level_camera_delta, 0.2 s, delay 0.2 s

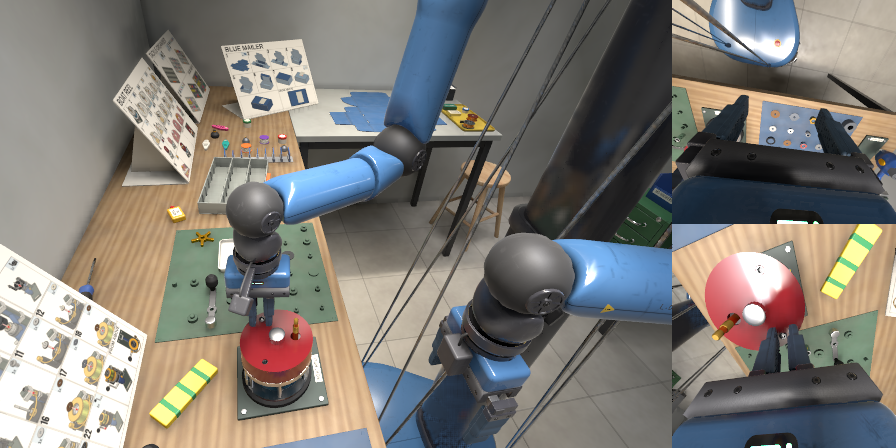R -81 517 398, 0 100 0, -99 0 -10, 16. L 202 453 244, 0 100 0, 21 0 -98, 94. Base. Camera 645, 6 61 79, 100 -9 0

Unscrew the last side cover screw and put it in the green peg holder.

R500500501500576500500 L500500500
